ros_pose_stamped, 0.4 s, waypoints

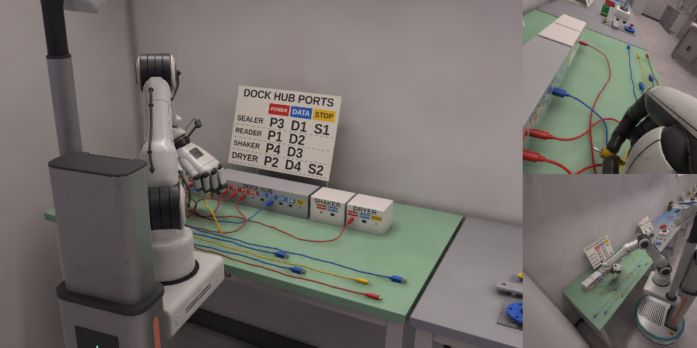R 556 111 85, 21 -10 -97, -38 -92 1, 0, tips 23 55 153, 26 80 156, 9 64 89, -15 61 79, -31 59 72. Base. Camera -1066 -736 831, 87 36 -35, 38 -92 -1
pose: {position: {x: 0.5556, y: 0.1105, z: 0.0848}, orientation: {x: 0.974, y: -0.193, z: 0.113, w: 0.029}}
gripper: {position: 0.0000}
thumb: {thumb_x: 0.0235, thumb_y: 0.0549, thumb_z: 0.1530}
index: {index_x: 0.0259, index_y: 0.0803, index_z: 0.1556}
middle: {middle_x: 0.0095, middle_y: 0.0638, middle_z: 0.0891}
ring: {ring_x: -0.0147, ring_y: 0.0608, ring_z: 0.0795}
little: {little_x: -0.0311, little_y: 0.0593, little_z: 0.0718}
base: {forward: 0.0000, left: 0.0000, turn_left: 0.000}

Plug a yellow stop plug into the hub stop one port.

pose: {position: {x: 0.5736, y: 0.1681, z: 0.0546}, orientation: {x: 0.987, y: -0.088, z: 0.134, w: 0.015}}
thumb: {thumb_x: 0.0275, thumb_y: 0.0768, thumb_z: 0.1409}
index: {index_x: 0.0300, index_y: 0.0595, index_z: 0.1432}
middle: {middle_x: 0.0095, middle_y: 0.0632, middle_z: 0.0894}
ring: {ring_x: -0.0150, ring_y: 0.0613, ring_z: 0.0792}
little: {little_x: -0.0302, little_y: 0.0589, little_z: 0.0722}
